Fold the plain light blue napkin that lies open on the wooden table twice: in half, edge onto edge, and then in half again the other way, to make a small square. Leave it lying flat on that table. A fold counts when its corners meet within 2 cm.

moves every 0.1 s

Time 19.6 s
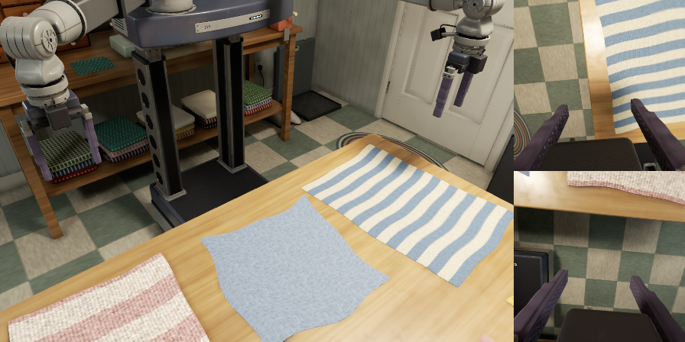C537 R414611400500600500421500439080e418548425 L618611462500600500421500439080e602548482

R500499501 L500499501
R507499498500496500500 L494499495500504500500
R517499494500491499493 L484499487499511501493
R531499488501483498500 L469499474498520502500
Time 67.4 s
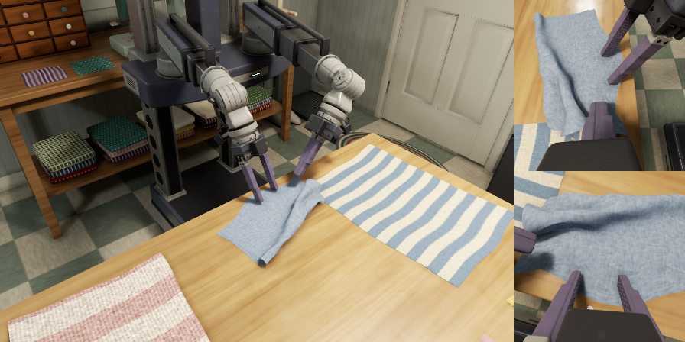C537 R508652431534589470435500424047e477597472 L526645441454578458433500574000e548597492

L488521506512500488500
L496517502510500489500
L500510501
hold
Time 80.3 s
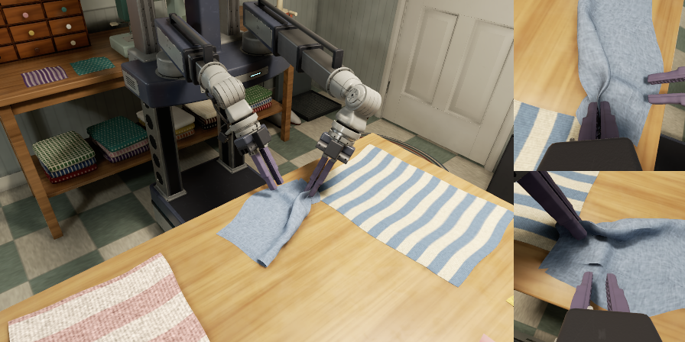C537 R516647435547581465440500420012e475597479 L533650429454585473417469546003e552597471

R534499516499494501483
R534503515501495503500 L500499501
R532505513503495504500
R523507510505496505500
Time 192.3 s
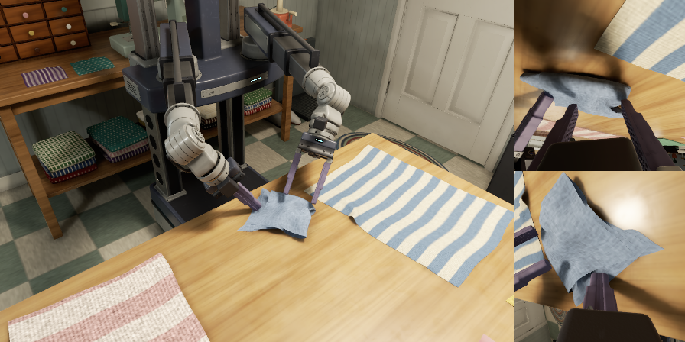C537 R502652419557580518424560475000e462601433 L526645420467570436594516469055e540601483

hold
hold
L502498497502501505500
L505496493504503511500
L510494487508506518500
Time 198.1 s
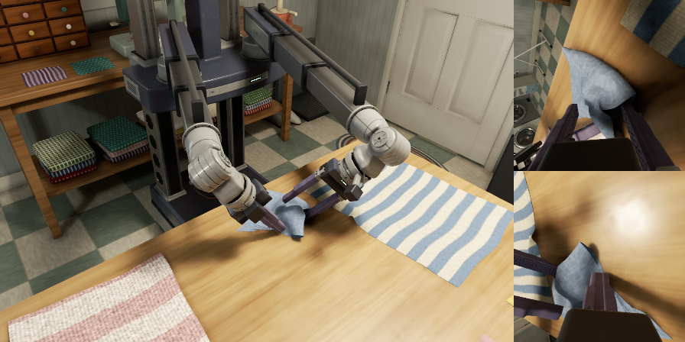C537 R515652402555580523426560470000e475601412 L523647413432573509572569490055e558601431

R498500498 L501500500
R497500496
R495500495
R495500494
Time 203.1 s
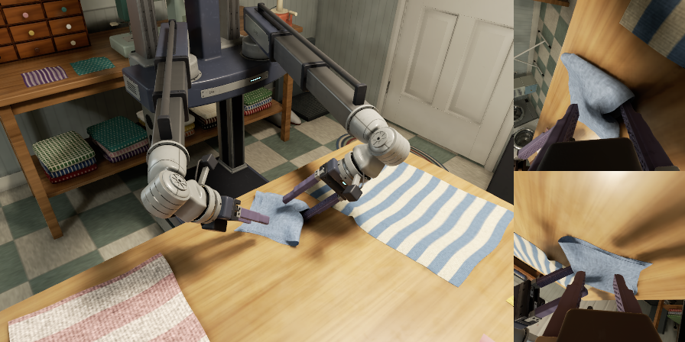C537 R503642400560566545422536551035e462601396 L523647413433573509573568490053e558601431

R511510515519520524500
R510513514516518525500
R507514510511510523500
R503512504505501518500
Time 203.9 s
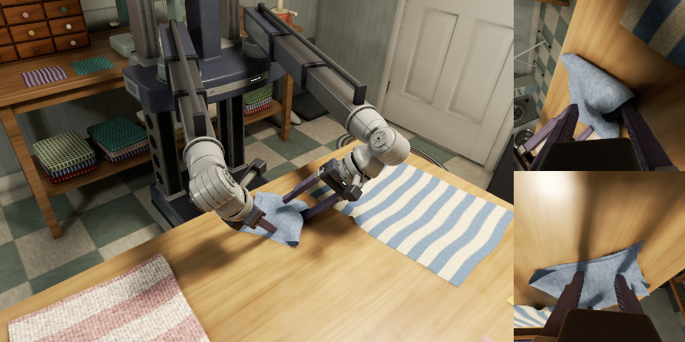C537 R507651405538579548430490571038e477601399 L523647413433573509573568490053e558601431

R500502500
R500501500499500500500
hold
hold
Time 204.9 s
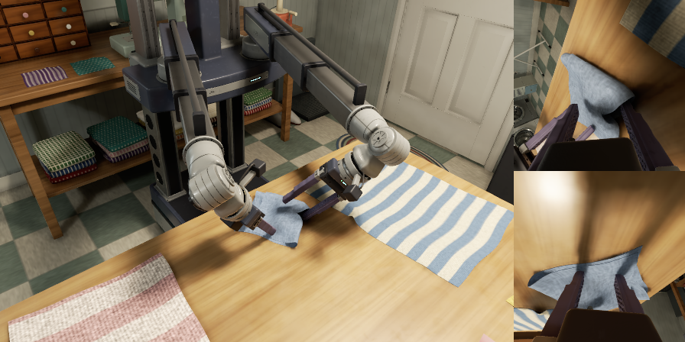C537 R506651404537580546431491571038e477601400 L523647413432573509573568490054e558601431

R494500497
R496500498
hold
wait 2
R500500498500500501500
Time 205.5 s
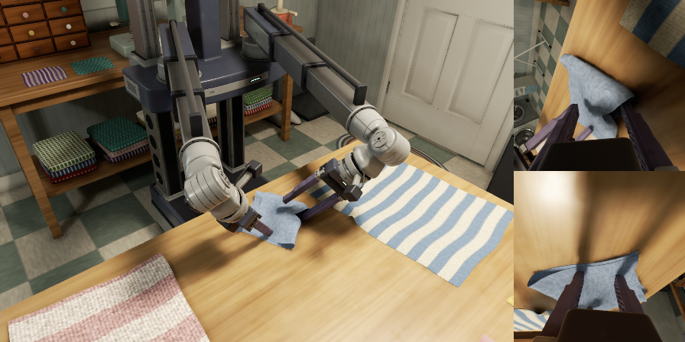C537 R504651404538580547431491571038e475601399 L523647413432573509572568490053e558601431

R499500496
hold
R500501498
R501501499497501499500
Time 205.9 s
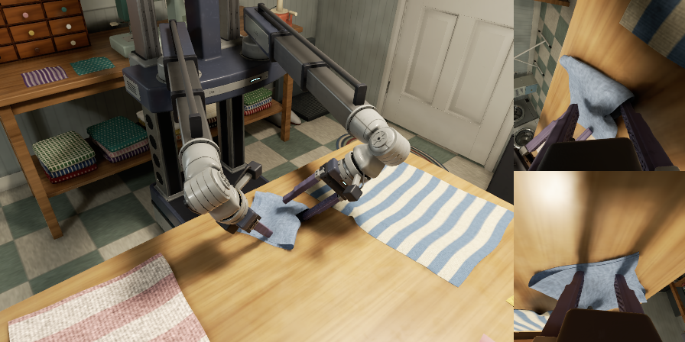C537 R504651403537580547430491571038e475601398 L523647413432573509572568490054e558601431

R501502500495502497500
R500502500494503497500
R500502500495503497500
hold
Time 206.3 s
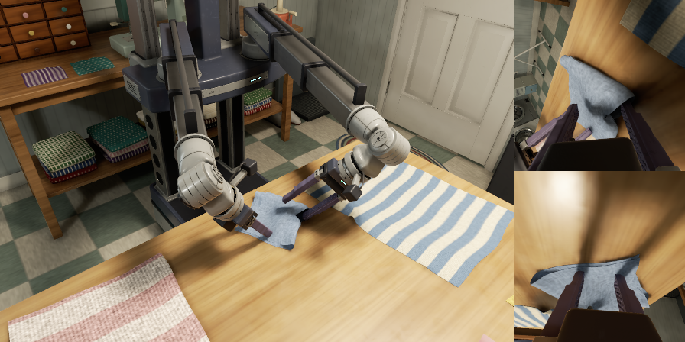C537 R504652403543581540432499574038e473601402 L523647413432573509572568490054e558601431

R501502500497501499500
R501502500498500500500
hold
hold
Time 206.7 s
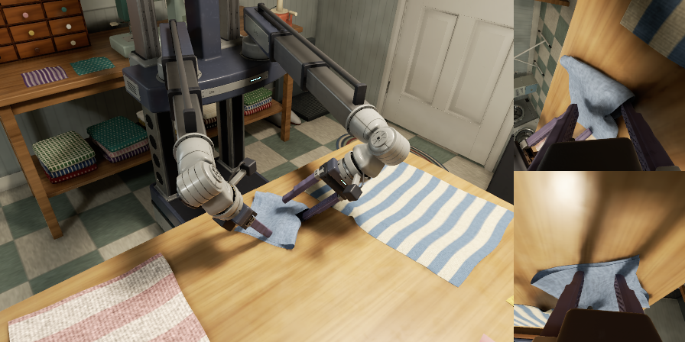C537 R504652403543581540433499574038e472601402 L523647413432573509572568490054e558601431

L503498499500500502500
R501501500 L506495499500499503500
L511493498501499504500
L514492498501500505500
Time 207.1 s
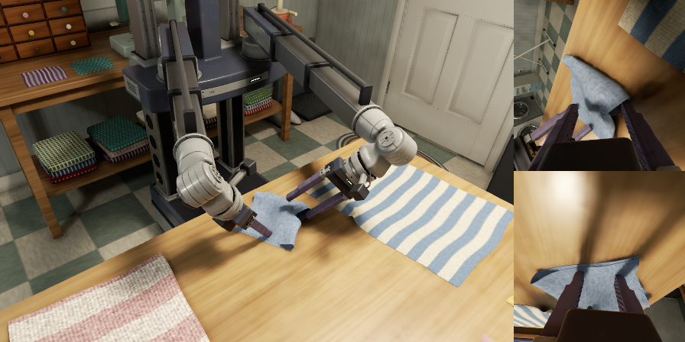C537 R504652403543581540433499574038e472601402 L525645413429570509570571491055e561601431

L518489497501500507500
L517487498499500508497
L510490498488498507500
L501494497476495503495
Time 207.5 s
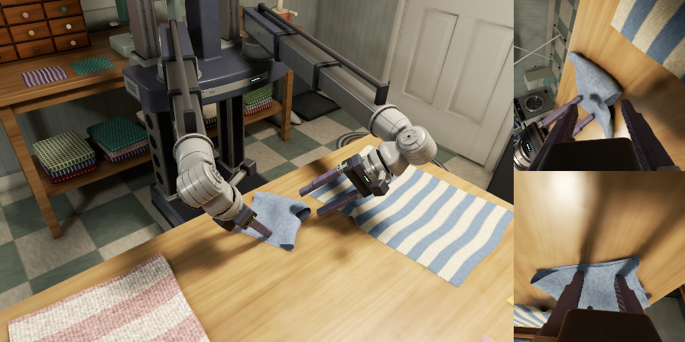C537 R504652403543581540433499574038e472601402 L530641411423564502563576485053e570601432

L494495498468493500500
L493493496467492497497
L491493496467493494500
L489494494469494490496
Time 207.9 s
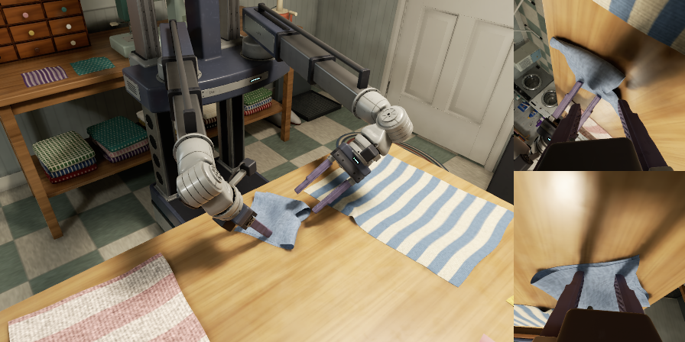C537 R504652403543581540433499574038e472601402 L528639410426561471568564463047e565601452

L485498494471495484500
L482502493474495480497
L478506494478496476500
L477508494482497474500
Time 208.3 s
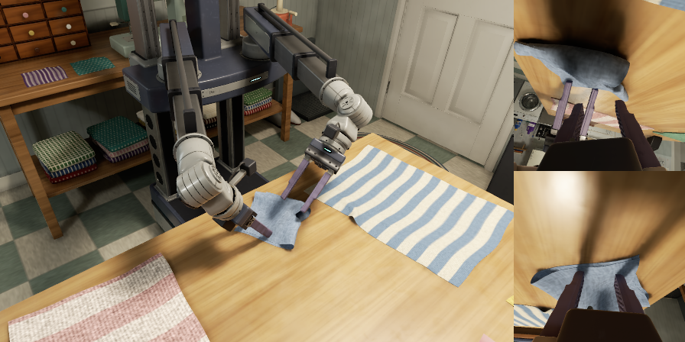C537 R504652403543581540433499574038e472601402 L520640408447562442583523449040e548601467

L479509495488498476500
L484508496494499482500
L492505498497499490500
L497502499
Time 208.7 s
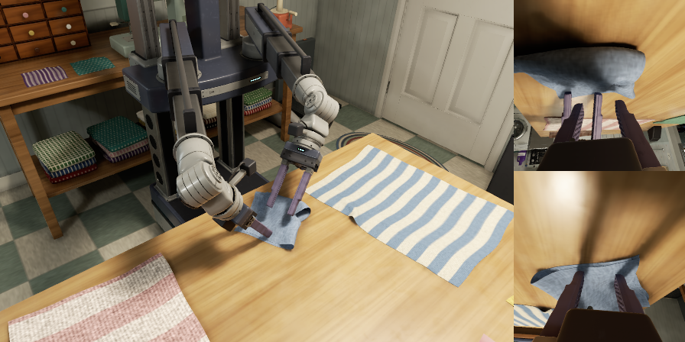C537 R504652403543581540433499574038e472601402 L514643407462566435586500449040e533601471

L501501500500500499500
hold
hold
L498507500504500499500
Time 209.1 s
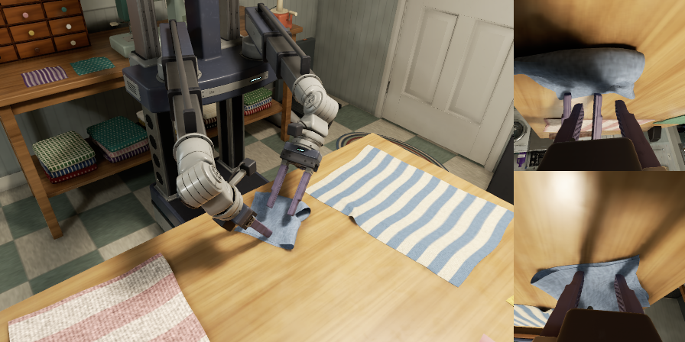C537 R504652403543581540433499574038e472601402 L514643407463567436586499449040e533601471

L497514499508500496500
L497517499510500495500
L499515499509500495500
L500512500508500496500
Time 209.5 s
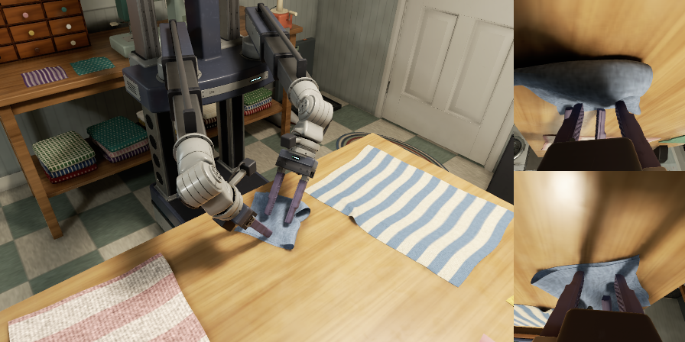C537 R504652403543581540433499574038e472601402 L513649406467576444586500449040e530601466

L501509500506500497500
L501506500504500498500
L500504500503500499497
hold
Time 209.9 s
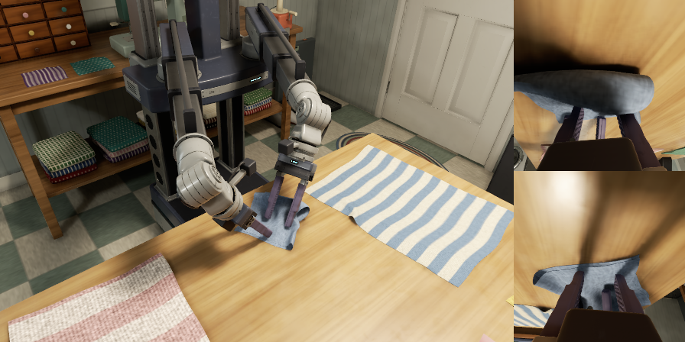C537 R504652403543581540433499574038e472601402 L513651407469580449586501449040e528601463

hold
hold
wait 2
L501499499499500500500
L502498500498500500500
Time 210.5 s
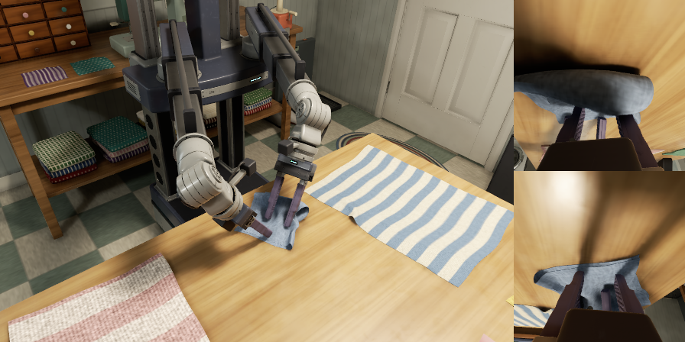C537 R504652403543581540433499574038e472601402 L513651407469580448586500449037e528601463

L505498504
L508499508
L510500511
L512500513
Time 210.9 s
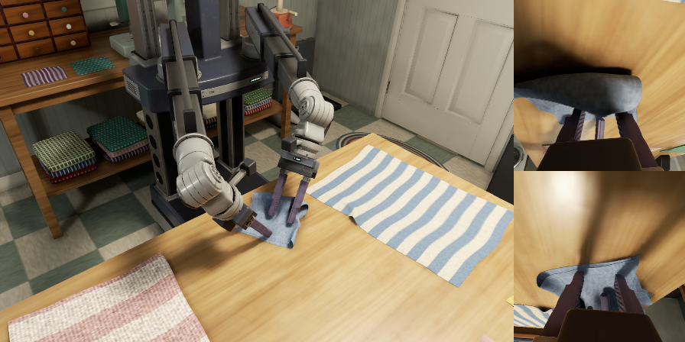C537 R504652403543581540433499574038e472601402 L515651409469579447586500449037e530601467

L513501514
L512501513501500500500
L511501512
L511501511
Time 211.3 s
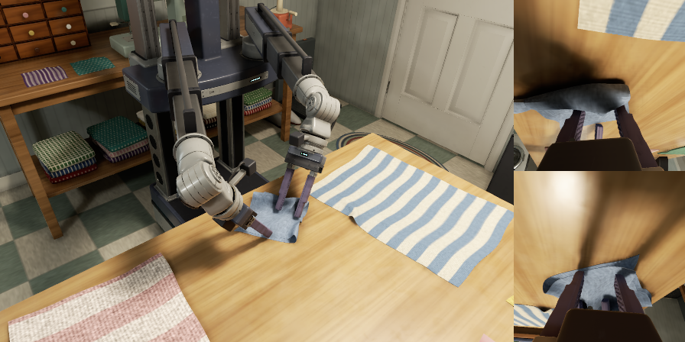C537 R504652403543581540433499574038e472601402 L520651414469579448586500449037e534601471

L510500509
L507501507500500499500
L504502504501500499500
L502503502502500499500
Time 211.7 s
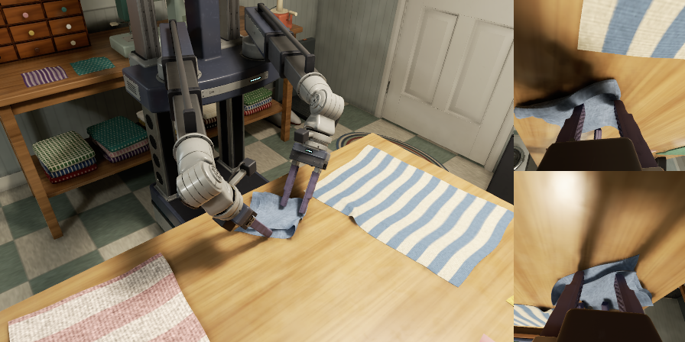C537 R504652403543581540433499574038e472601402 L522651417469579448586500449037e536601474

L502503500502500499500
L502503500502500499500
hold
hold
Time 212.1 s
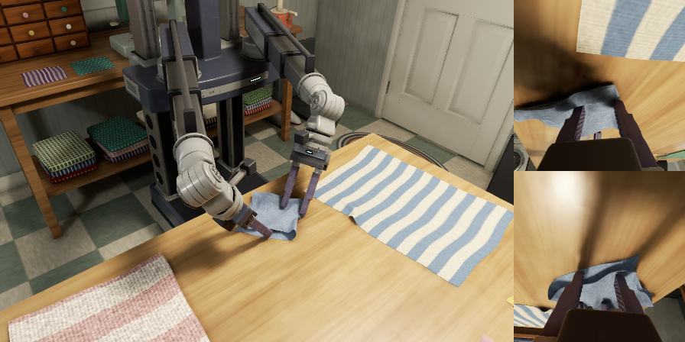C537 R504652403543581540433499574038e472601402 L523652417470581449586500449037e536601473

hold
hold
L500501500
L499501499
L499500498500500500500
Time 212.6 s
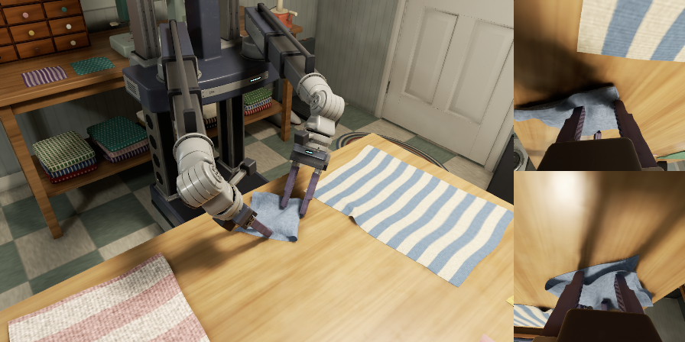C537 R504652403543581540433499574038e472601402 L522652417470581449586500449037e536601473

L498496498497500501500
L499491498494500503500
L501486500491500505500
L503484502490500506500
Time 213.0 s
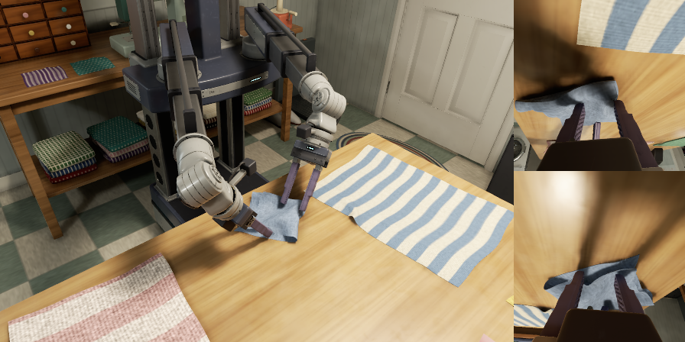C537 R504652403543581540433499574038e472601402 L522649416467576444586500449037e537601476

L504486504492500505500
L504489504494500503500
L503494503
hold
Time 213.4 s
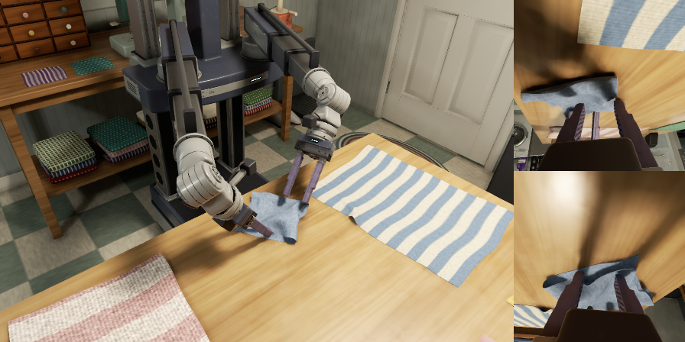C537 R504652403543581540433499574038e472601402 L523644418464569438586500449037e540601481

hold
hold
R500500500496502497500
R500499500492503493500
R499498500489504490500
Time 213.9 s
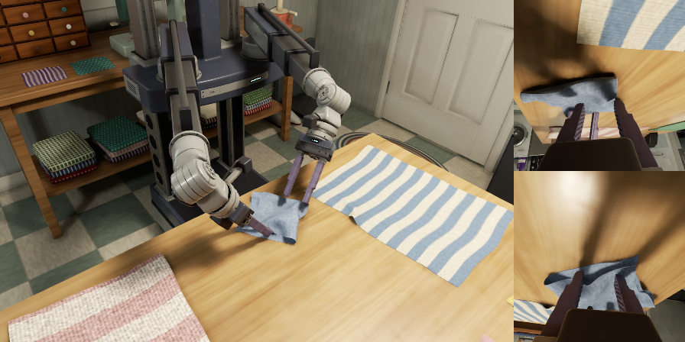C537 R504651403549580535435507575038e470601404 L524644418464569438586500449037e540601481

R499497500487505490500
R500497500487505491500
R500497500488505492500
R500498500491503495500
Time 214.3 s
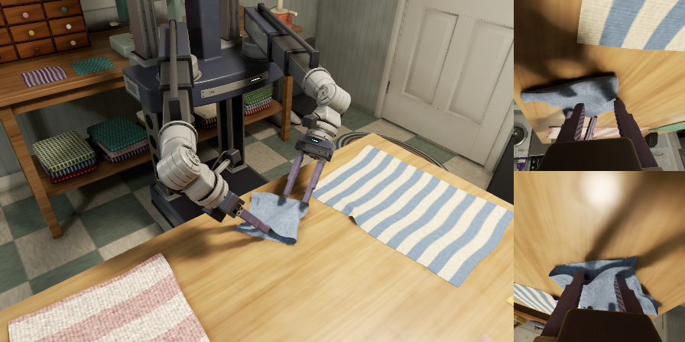C537 R503650403559578520441525577038e463601414 L524644418464569438586500449037e540601481

hold
hold
hold
L499499504500490501500
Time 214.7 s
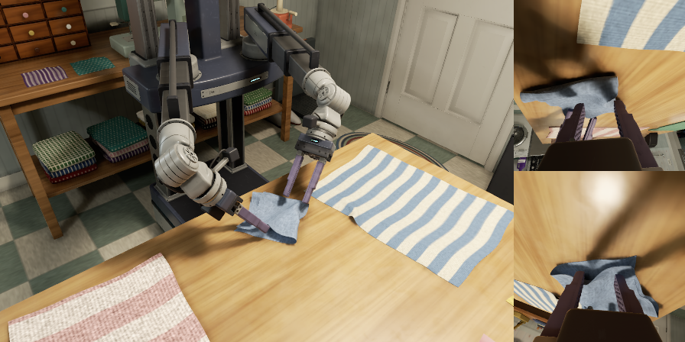C537 R503650403560578518442527577038e462601416 L524644418464569437586500450037e540601481

L498500508501482501500
L496504510503485499500
L498509508506494497500
L500513504508499497500
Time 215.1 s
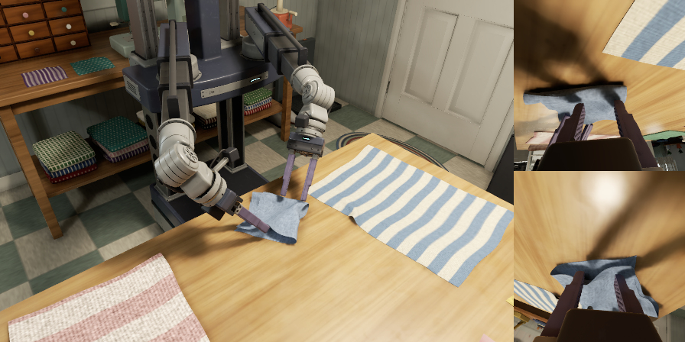C537 R503650403560578518442527577038e462601416 L523647422476573436594500465037e533601486

L500514501510500497500
L500512500509500497500
L500509500507500497500
L501505500
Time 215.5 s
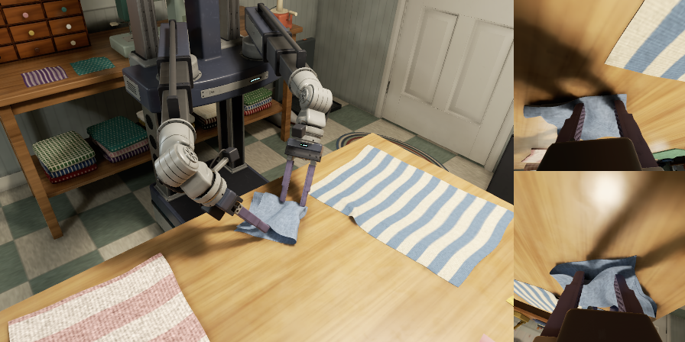C537 R503650403560578518442527577038e462601416 L522651422479580444594500465037e531601482

L501502500502500499500
hold
hold
L500495500497500501500
L500489500493500503500
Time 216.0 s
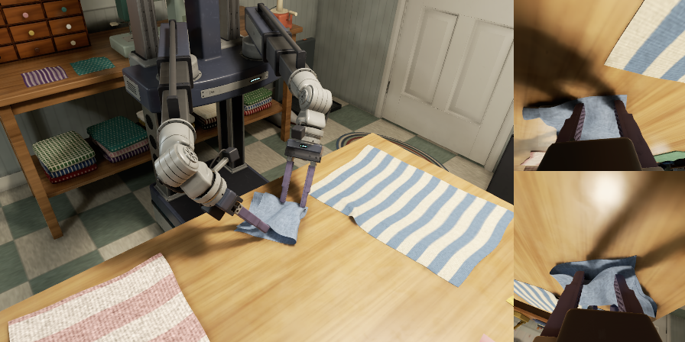C537 R503650403560578518442527577038e462601416 L523651422479580444594500465037e531601481

L497484502489500504500
L492482504489500504500
L479485508491500503500
L469490511495500502500
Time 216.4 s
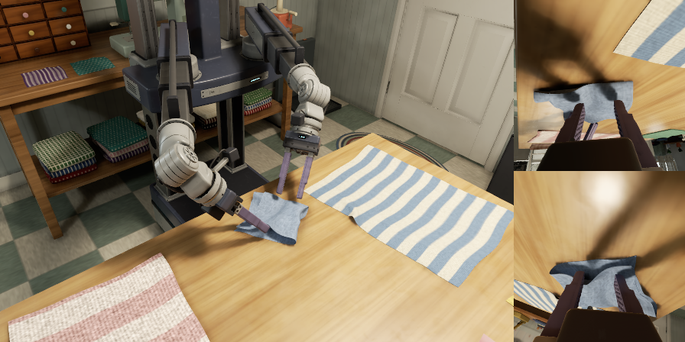C537 R503650403560578518442527577038e462601416 L519645423475570433594500465037e530601489

L466496512
L470501510501500500500
L480507506505500499500
L490511503508500498500
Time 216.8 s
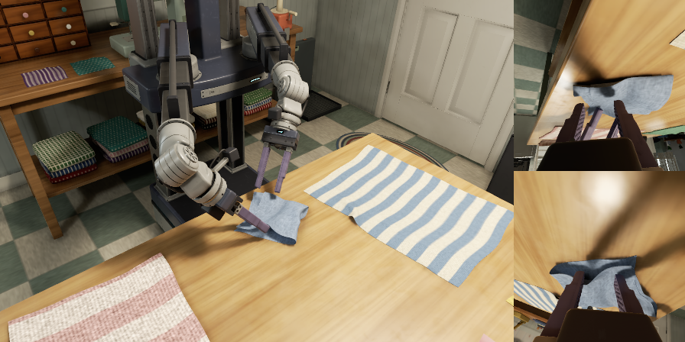C537 R503650403560578518442527577038e462601416 L507645427475571434594500465037e520601494

L497513501509500497500
L500513500509500497500
L501511500507500497500
L501508500506500498500
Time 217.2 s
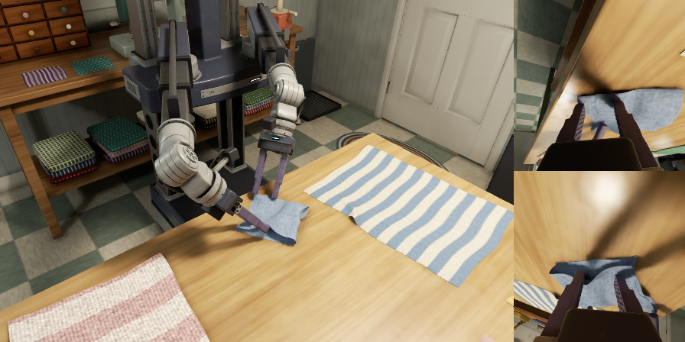C537 R503650403560578518442527577038e462601416 L506650427478579442594500465037e518601488

L500504500
L500502500502500499500
hold
hold
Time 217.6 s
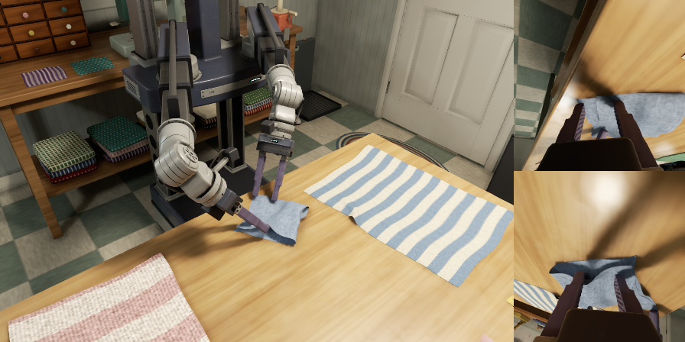C537 R503650403560578518442527577038e462601416 L506652428479581445594500465037e517601487

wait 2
R502498500500499499500
R501496500501499498500
R498493498502499496500
R494490495504499495500
